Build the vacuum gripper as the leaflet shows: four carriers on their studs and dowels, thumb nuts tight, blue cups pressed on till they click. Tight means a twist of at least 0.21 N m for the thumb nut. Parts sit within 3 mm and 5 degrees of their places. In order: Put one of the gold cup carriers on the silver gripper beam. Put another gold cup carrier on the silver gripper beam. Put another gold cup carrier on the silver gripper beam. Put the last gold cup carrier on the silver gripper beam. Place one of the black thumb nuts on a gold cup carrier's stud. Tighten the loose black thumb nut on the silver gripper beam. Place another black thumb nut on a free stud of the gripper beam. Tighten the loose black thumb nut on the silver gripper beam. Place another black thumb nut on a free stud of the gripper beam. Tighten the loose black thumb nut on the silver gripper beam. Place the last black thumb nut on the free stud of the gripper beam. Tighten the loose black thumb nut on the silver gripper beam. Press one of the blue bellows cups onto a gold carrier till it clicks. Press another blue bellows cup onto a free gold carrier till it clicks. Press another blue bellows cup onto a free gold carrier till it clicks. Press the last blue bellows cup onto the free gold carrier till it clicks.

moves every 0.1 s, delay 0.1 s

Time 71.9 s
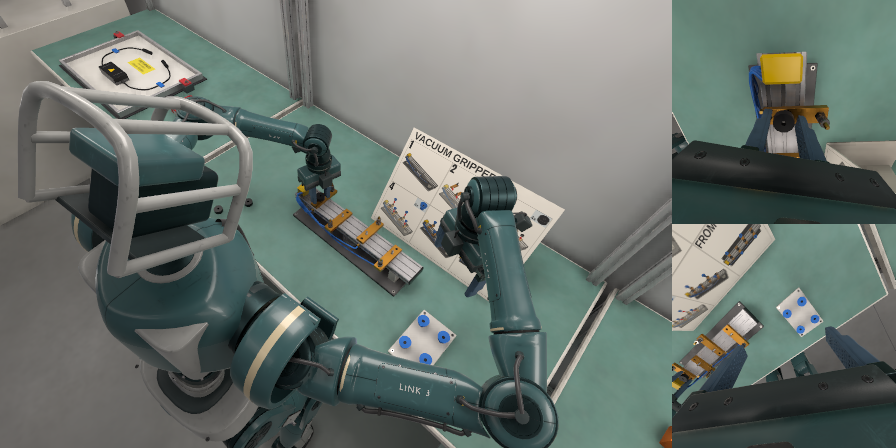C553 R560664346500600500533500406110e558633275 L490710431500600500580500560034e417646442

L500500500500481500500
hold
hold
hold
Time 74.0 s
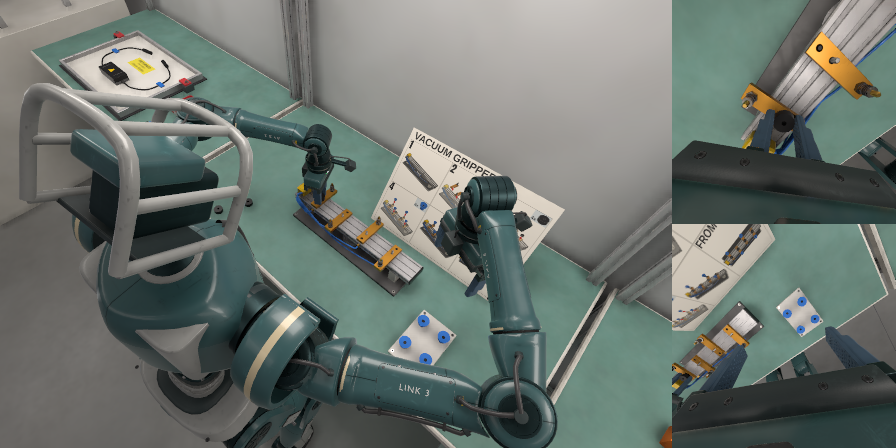C553 R560664346500600500533500406110e559633275 L490710431499600500455500411027e417646442

L500500500500562500500e499499500
L500500500500562500500
L500500500500563500500
L500500500500563500500
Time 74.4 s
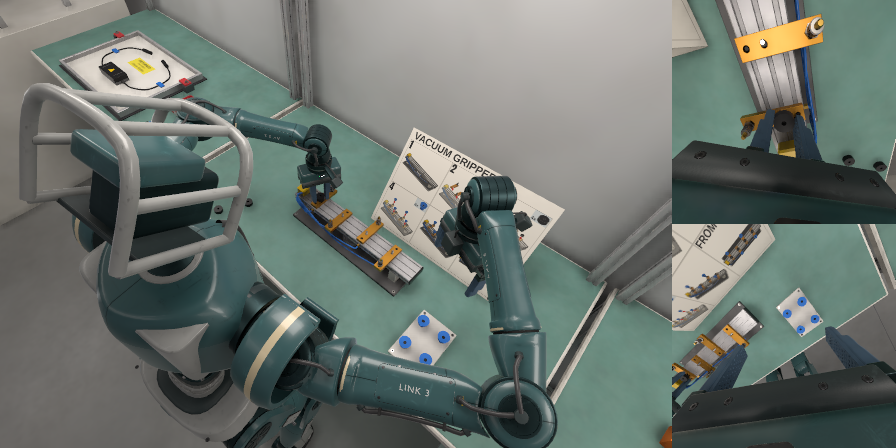C553 R560664346500600500533500406110e559633275 L490710431499600500402499478027e417647442

L500500500500562500500
L500500500500562500500e499499500
L500500500500563500500
L500500500500560500500
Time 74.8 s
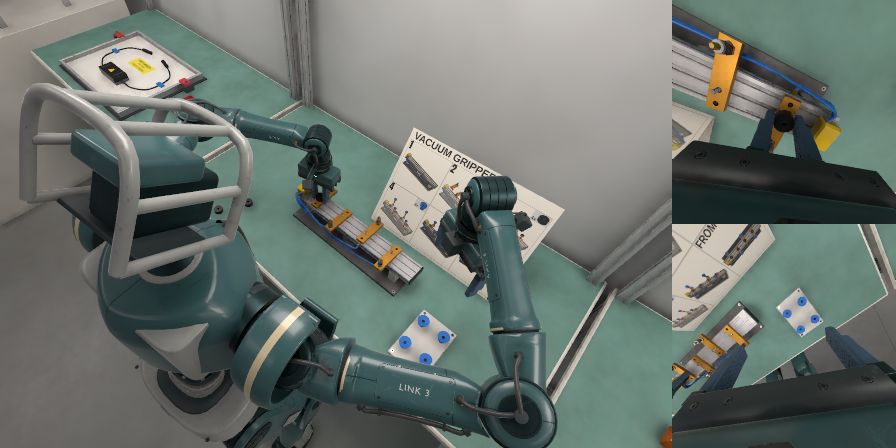C553 R560664346500600500533500406110e559633275 L490710431500600500422499562027e417647442

L500500500500549500500
L500500500500535500515
L500500500500519500507
L500500500500507500500
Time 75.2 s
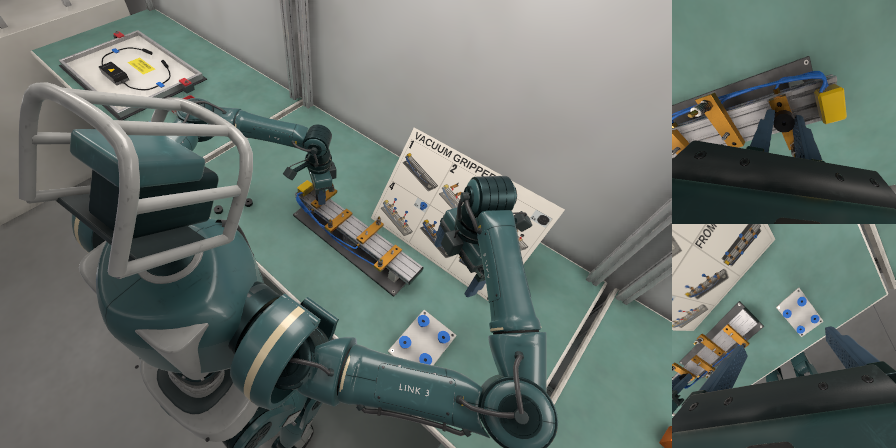C553 R560664346500600500533500406110e559633275 L490710431500600500481499598027e417647442

hold
hold
hold
L500500500500495500500
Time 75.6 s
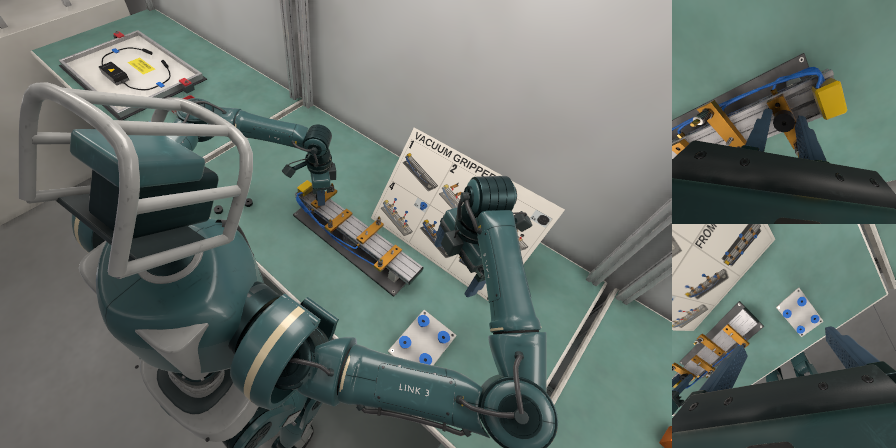C553 R560664346500600500533500406110e558633275 L491710431500600500487500599034e417647442

L500500500500475500500
Re500500501 L500500500499453500500e500497500
L500500500499441500500
L500500500500438500500
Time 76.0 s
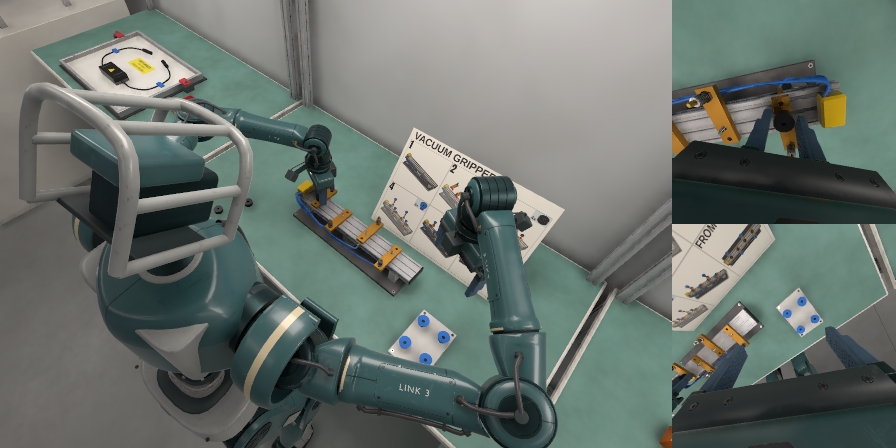C553 R560664346500600500533500406110e559633275 L490711431500600500455500589034e417647442

L500500500500437500500
L500500500500438500500
L500500500500438500500
L500500500500438500500
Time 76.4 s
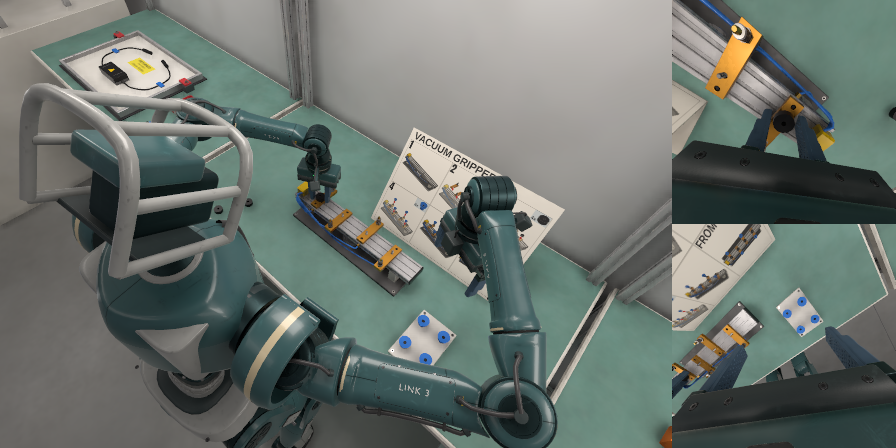C553 R560664346500600500533500406110e558633275 L490711431500600500402500522034e417647442

L500500500500438500500
L500500500500438500500
L500500500500438500500e500498500
L500500500500438500500
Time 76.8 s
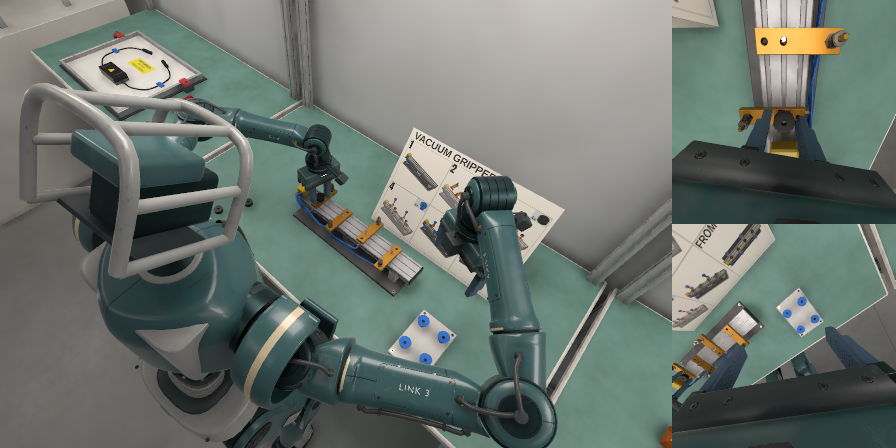C553 R560664346500600500533500406110e558633275 L490711431500600500422500438034e417647442

L500500500500437500500
L500500500500438500500
L500500500500438500500
L500500500500438500500e501497499
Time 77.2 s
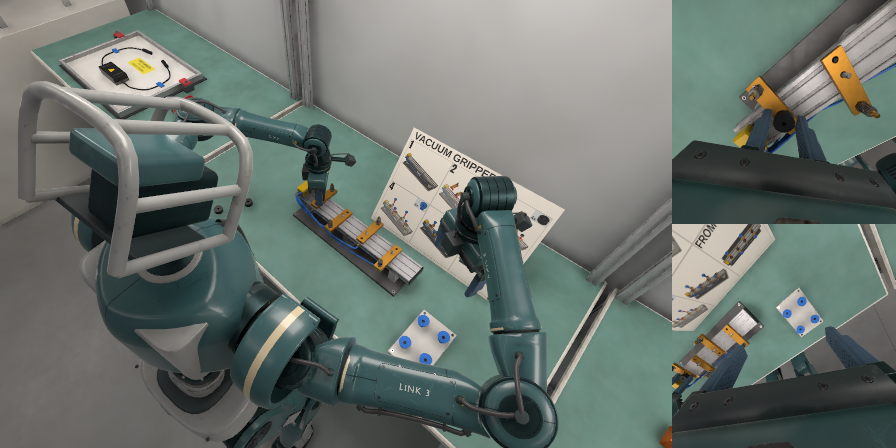C553 R560664346500600500533500406110e558633275 L490710431500600500499500400034e417647442

L500500500500438500500
L501499500500438500500
L500500500500438500500
L500500500500438500500
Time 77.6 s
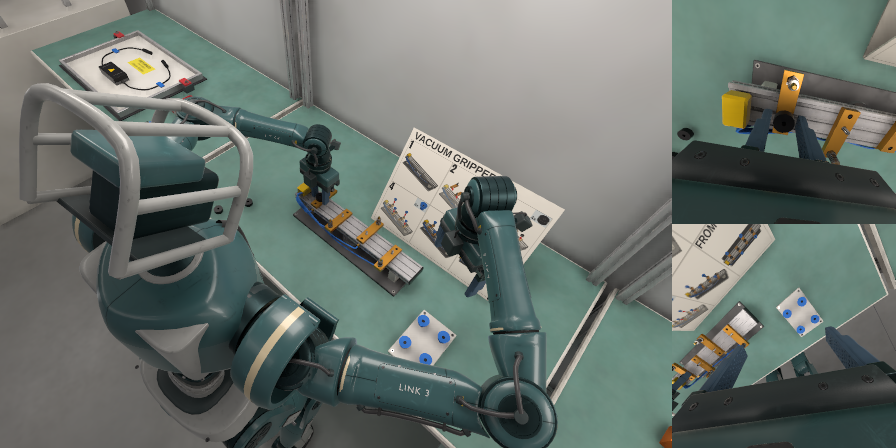C553 R560664346500600500533500406110e558633275 L491710431500600500577500437034e417646442

L500500500500438500500
L500500500500438500500
L500500500500438500500e499497500
L500500500500440500500
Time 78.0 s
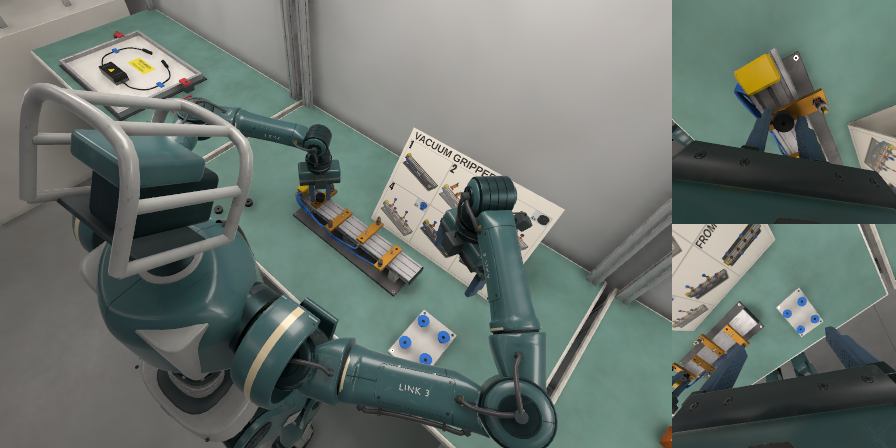C553 R560664346500600500533500406110e558633275 L491710431500600500598500521034e417646442

L500500500500451500500
L500500500499465500466
L500500500499481500500
hold
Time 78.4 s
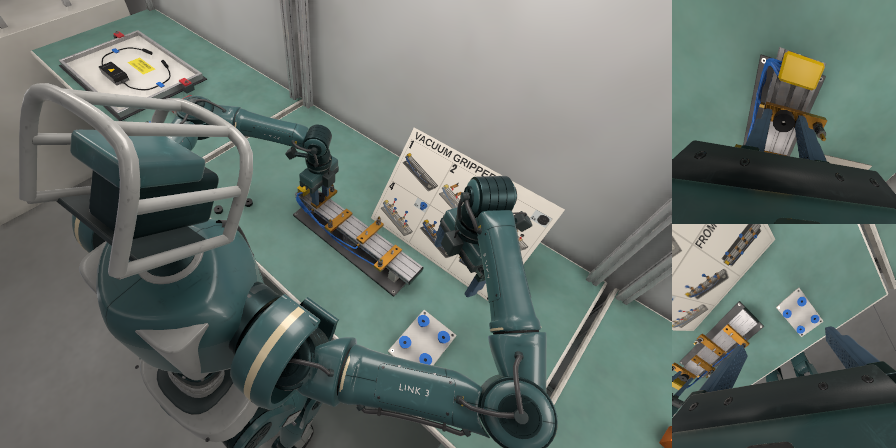C553 R560664346500600500533500406110e558633275 L491710431500600500561500579032e417645442

hold
hold
hold
L500500500500525500500
L500500500500549500500
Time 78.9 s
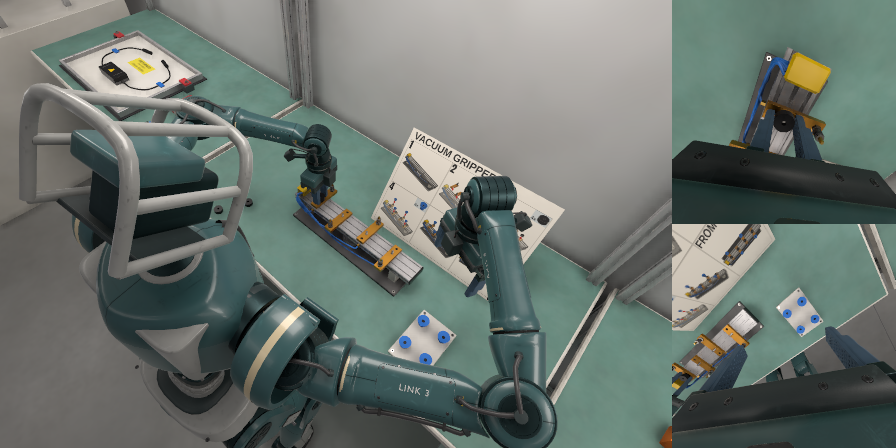C553 R560664346500600500533500406110e558633275 L490710431500600500559500581027e417646442

L500500500500561500500
L500500500500561500500e499499500
L500500500500562500500
L500500500500562500500
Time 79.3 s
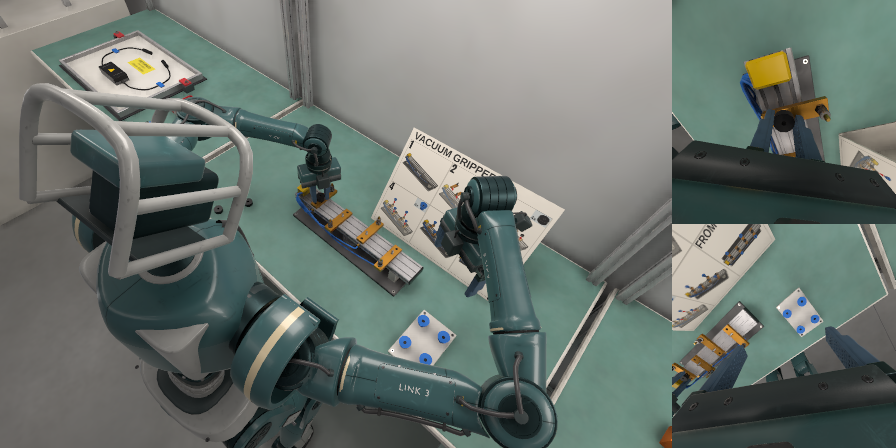C553 R560664346500600500533500406110e558634275 L490710431500600500598500519027e417646442

L500500500500562499500
L500500500500562499500
L500500500500563499500e500498500
L500500500500562499500
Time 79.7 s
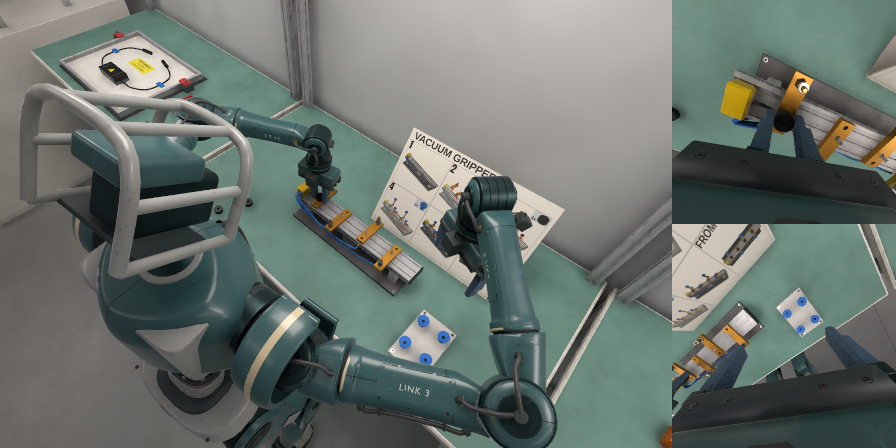C553 R560664346500600500533500406110e558634275 L490710431499600500577500436027e417646442

L500500500500562499500
L500500500500562500500
L500500500500562500500
L500500500500562500500
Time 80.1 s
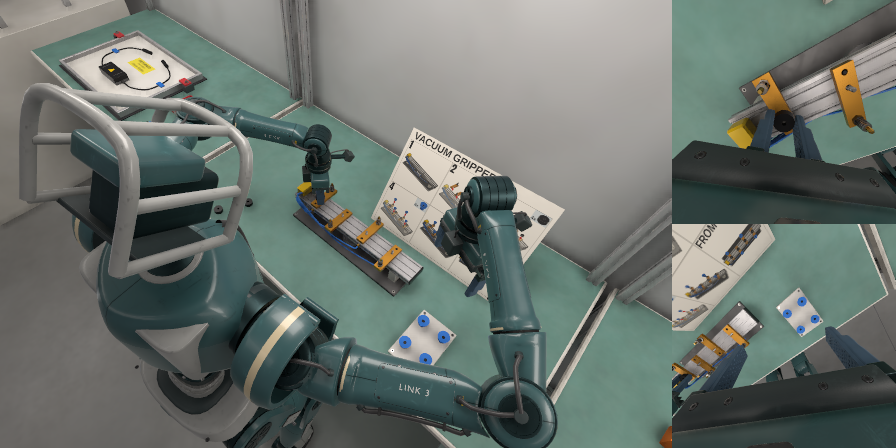C553 R560664346500600500533500406110e558633275 L490711431500600500498500400027e417646442

L500500500500563500500
L500500500500561500500
L500500500500562500500e499499500
L500500500500562500500
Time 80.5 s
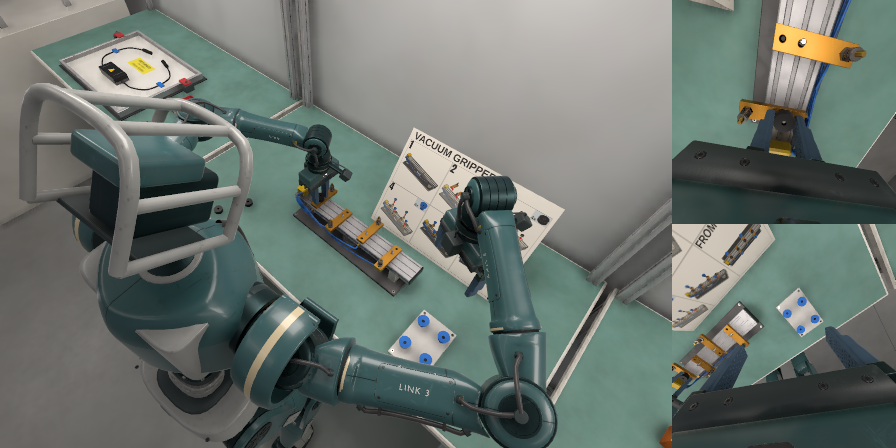C553 R560664346500600500533500406110e558633275 L490711431499600500421500438027e417647442

L500500500500562500500
L500500500500562500500
L500500500500562500500
L500500500500562500500e500499501
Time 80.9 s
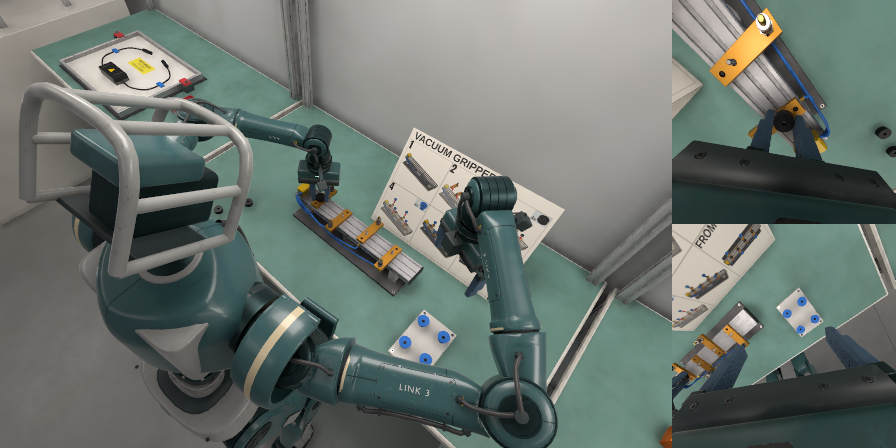C553 R560664346500600500533500406110e558633275 L490711431500600500403499523027e417647442

L500500500500561500500
L500500500500560500500
L500500500500549500500
L500500500500536500514
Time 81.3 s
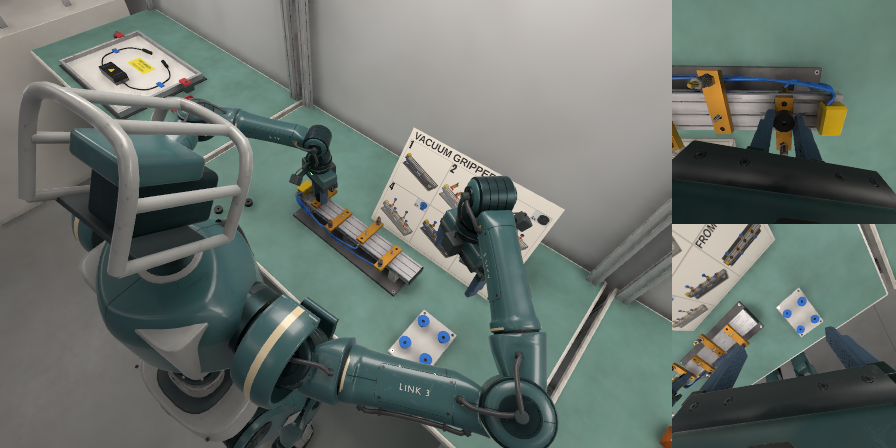C553 R560664346500600500533500406110e558633275 L490711431500600500454499589027e417647442

L500500500500519500507
L500500500500507500500
hold
L500500500500496500500
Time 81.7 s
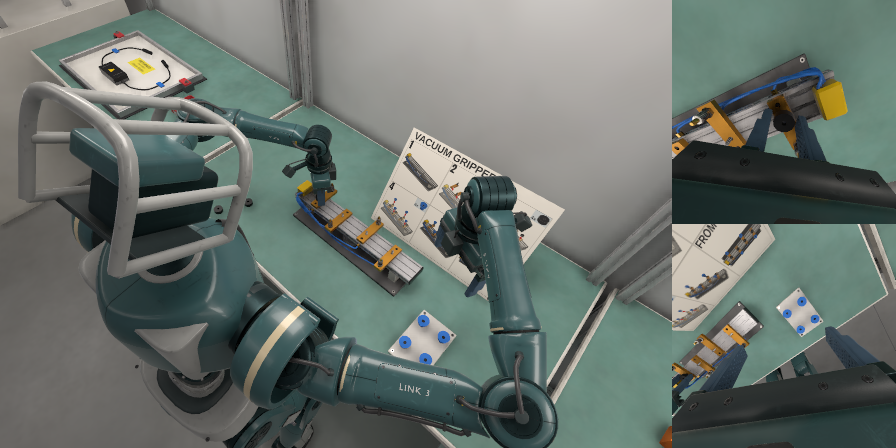C553 R560664346500600500533500406110e558633275 L491711431500600500487500599034e417647442

L500500500500475500500
L500500500500453500500e501498500
L500500500500441500500
L500500500500438500500
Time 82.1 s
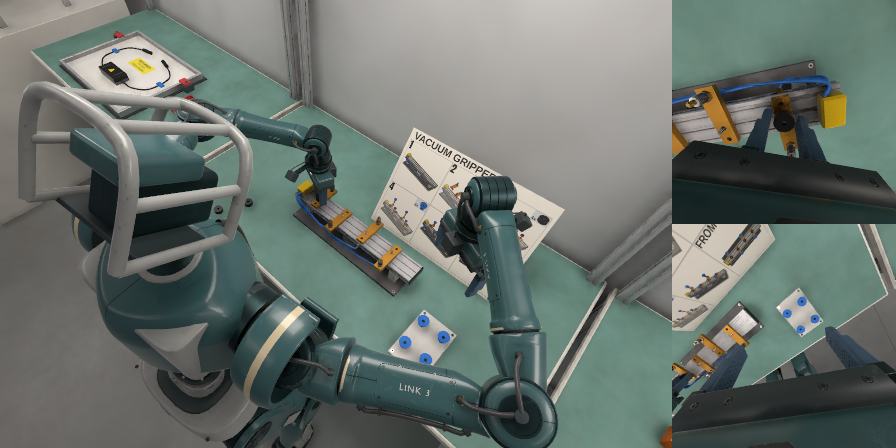C553 R560664346500600500533500406110e558633275 L490711431500600500455499589034e417647442

L500500500499437500500
L500500500500437500500
L500500500500438500500e499498501
L500500500500438500500
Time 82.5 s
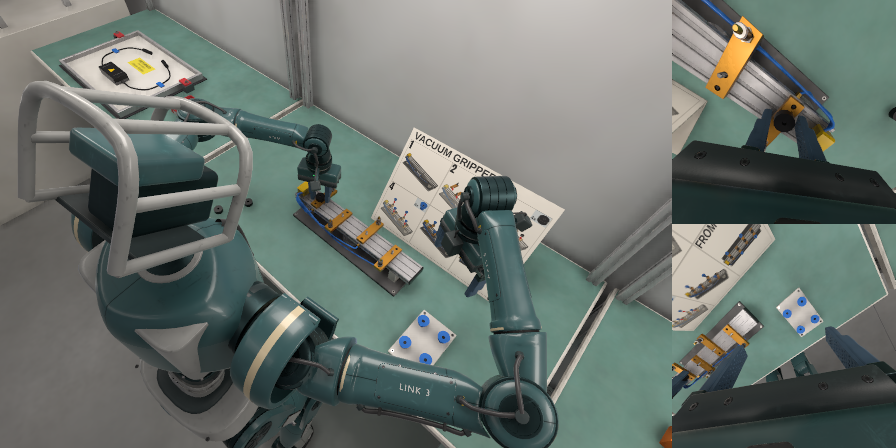C553 R560664346500600500533500406110e558633275 L490711431499600500402499521034e417647442

L500500500500438500500
L500500500500438500500
L500500500500438500500
Re500501500 L500500500500438500500e500497500
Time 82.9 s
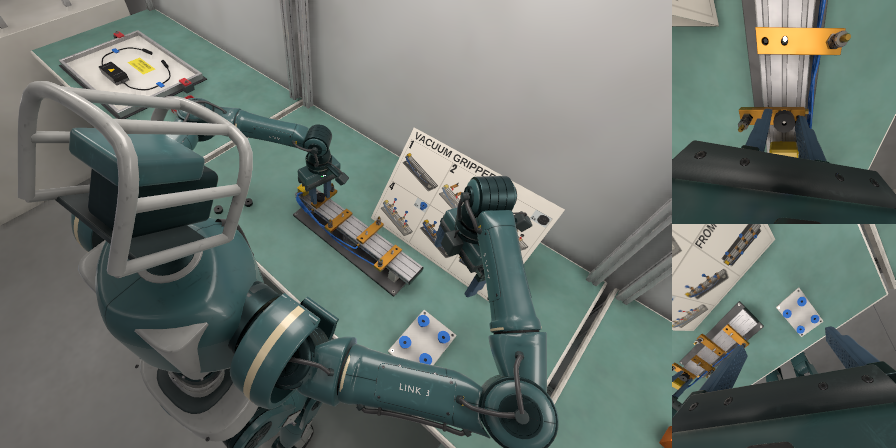C553 R560664346500600500533500406110e558633275 L490711431499600500423500437034e417647442

L500500500500438500500
L500500500500439500500
L500500500500439500500
L500500500500438500500
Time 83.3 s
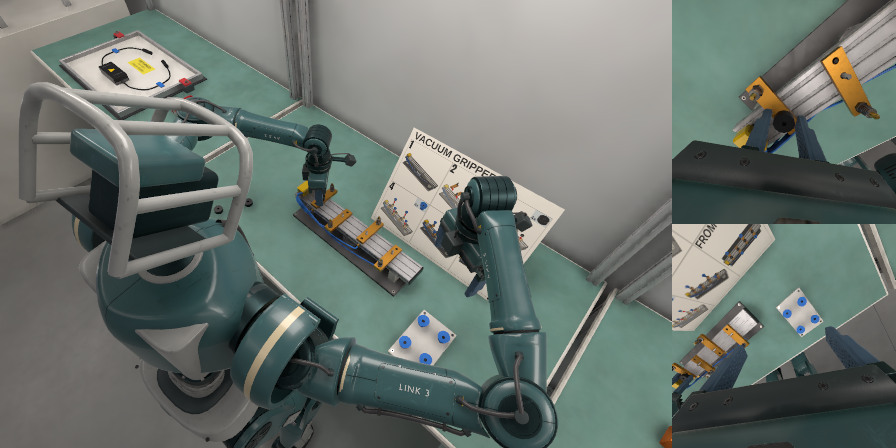C553 R560664346500600500533500406110e558633275 L490711431500600500500500400034e417646442

L500500500500437500500
L500500500500437500500
L500500500500438500500
Re500501500 L500500500500438500500e501496500
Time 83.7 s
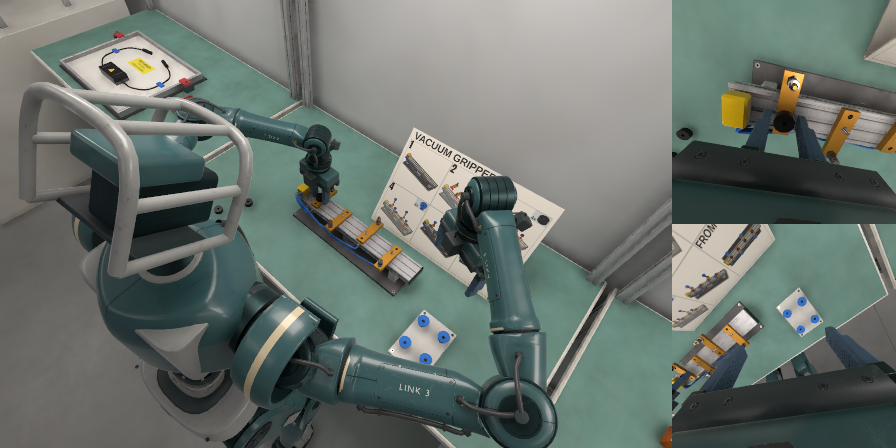C553 R560664346500600500533500406110e558633275 L490711431500600500584500446034e416647442

L500500500500438501500
L500500500500438501500
L500500500500438500500
L500500500500440500500
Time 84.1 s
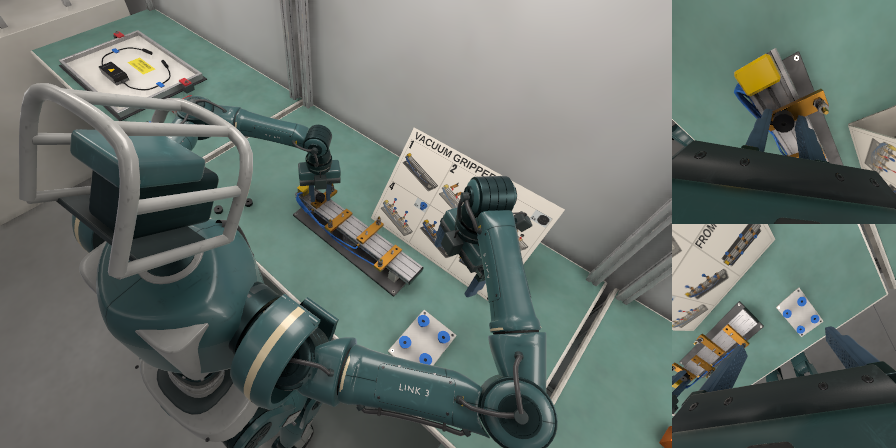C553 R560664346500600500533500406110e558633275 L490711431499600500598501521034e417646442

L500500500500450500500
L500500500500465500466
L500500500500481500500
hold
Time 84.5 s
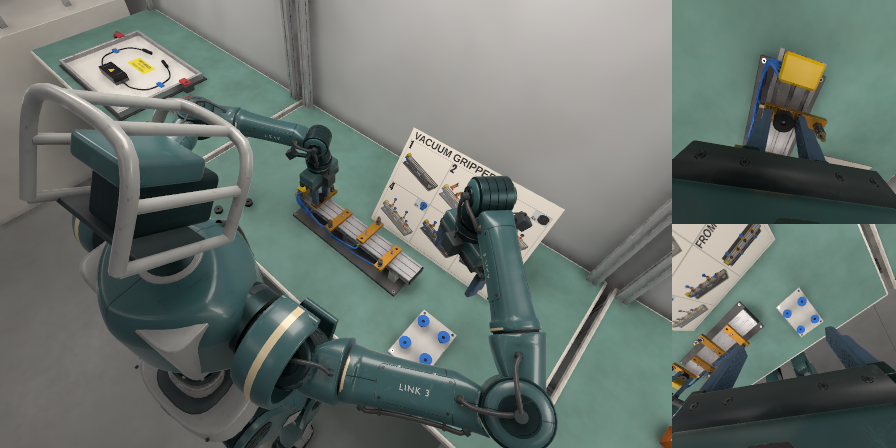C553 R560664346500600500533500406110e559633275 L491711431500600500561500579028e417646442

hold
hold
hold
L500500500500523500500
L500500500500546500500
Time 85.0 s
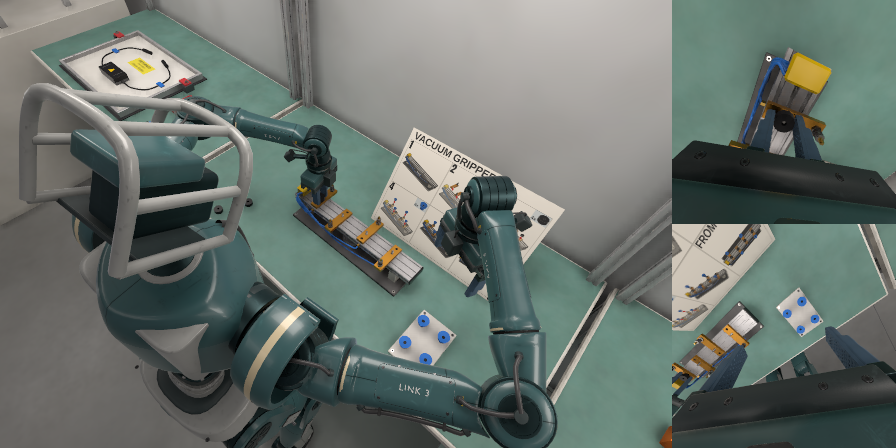C553 R560664346500600500533500406110e559633275 L490711431500600500556500583026e417646442

L500500500500557500500
L500500500500558500500
L500500500500558500500e499498500
L500500500500558500500
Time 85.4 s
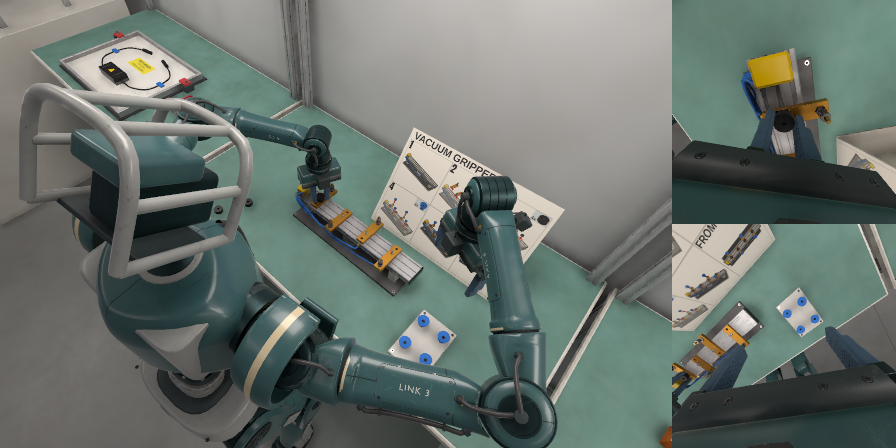C553 R560664346500600500533500406110e559633275 L490711431500600500597500524026e417646442

L500500500500558500500
L500500500500559500500
L500500500500558500500
L500500500500558500500
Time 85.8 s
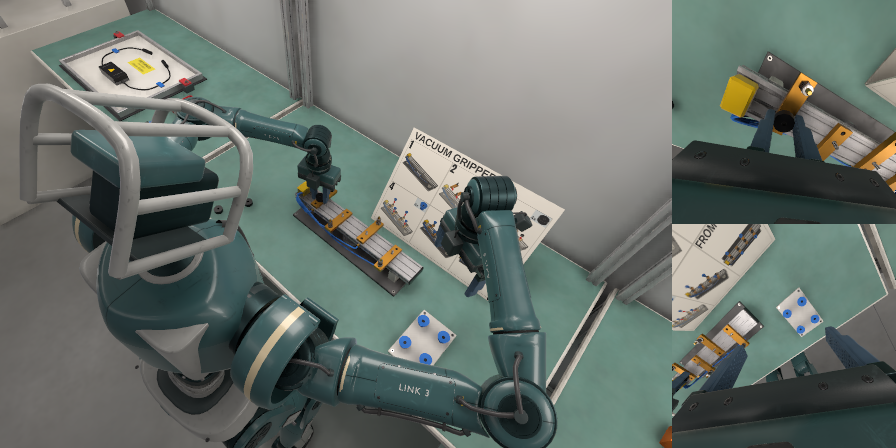C553 R560664346500600500533500406110e558634275 L490711431500600500583500445026e417646442

L500500500500558500500
L500500500500558500500e499498500
L500500500500559500500
L500500500500559500500
